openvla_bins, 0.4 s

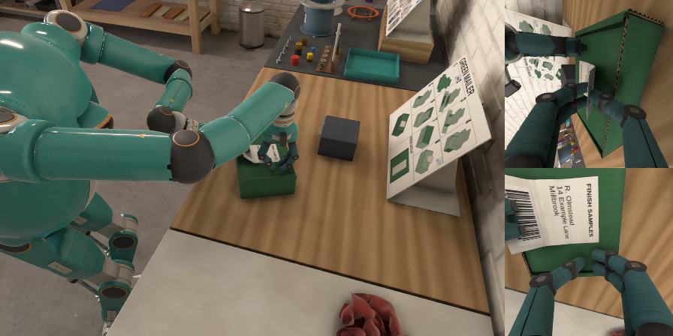R 67 -10 948, -1 72 70, 99 -9 11, 10, tips 0 -14 146, 12 12 146, -12 13 146. L -24 -54 977, 87 27 42, -48 67 57, 0, tips 0 8 143, 12 -6 145, -12 -5 145. Base. Camera 742, 1 -72 -70

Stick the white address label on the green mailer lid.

128 128 128 128 128 128 21 128 128 128 128 128 128 128 128 128 131 121 123 128 129 124 0 128 125 126 128 131 127 128 130 127 128 128 128
